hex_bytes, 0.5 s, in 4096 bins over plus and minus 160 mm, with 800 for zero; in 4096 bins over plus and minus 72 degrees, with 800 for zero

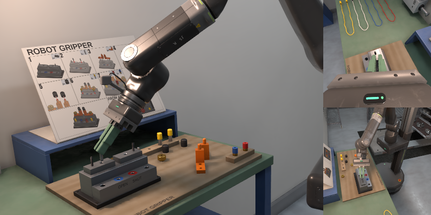R -168 318 888, -59 75 -31, -47 0 88, 7. Base. Camera 1308, -2 25 97, 100 6 0

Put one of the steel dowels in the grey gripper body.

7A5809873800800800FFA800800800
